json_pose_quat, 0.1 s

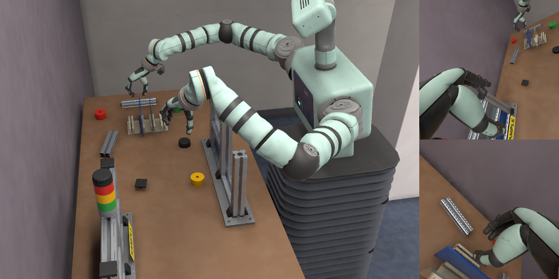R 642 -401 196, 0 1 -100, 100 -4 0, 30, tips 13 18 104, 18 62 105, 4 59 105. L 544 200 428, -3 -9 -100, -69 72 -4, 63, tips 5 -4 104, 18 -84 106, 3 -75 106. Base. Camera 656 1269 1142, -15 -80 -58, -98 18 0
{"right": {"position": [0.642, -0.401, 0.196], "rotation": [0.005, -0.723, -0.691, -0.003], "gripper": 0.030, "thumb": [0.013, 0.018, 0.104], "index": [0.018, 0.062, 0.105], "middle": [0.004, 0.059, 0.105]}, "left": {"position": [0.544, 0.200, 0.428], "rotation": [0.031, 0.371, -0.927, 0.035], "gripper": 0.063, "thumb": [0.005, -0.004, 0.104], "index": [0.018, -0.084, 0.106], "middle": [0.003, -0.075, 0.106]}, "base": [0.000, 0.000, 0.000]}

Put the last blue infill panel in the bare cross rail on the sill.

{"right": {"position": [0.641, -0.434, 0.165], "rotation": [0.001, -0.714, -0.700, -0.003], "gripper": 0.025, "thumb": [0.013, 0.022, 0.104], "index": [0.018, 0.058, 0.105], "middle": [0.004, 0.058, 0.105]}, "left": {"rotation": [0.030, 0.371, -0.927, 0.036], "thumb": [0.005, -0.004, 0.103], "index": [0.019, -0.085, 0.106]}}
